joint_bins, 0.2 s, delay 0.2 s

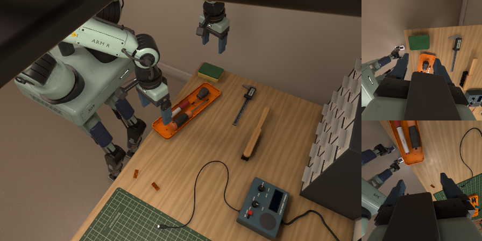R joints -6 20 19 113 -37 55 -27, 355 -87 163, 7 -2 -100, 95 -30 7, 94. L joints -34 18 -40 104 -19 55 81, 387 266 182, 3 14 -99, 97 -24 0, 66. Torso joints 330. Camera 661 -476 800, -28 50 -82, 87 48 0

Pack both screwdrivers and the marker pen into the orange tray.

133 124 127 127 132 131 117 255 128 128 128 128 128 128 128 179 128
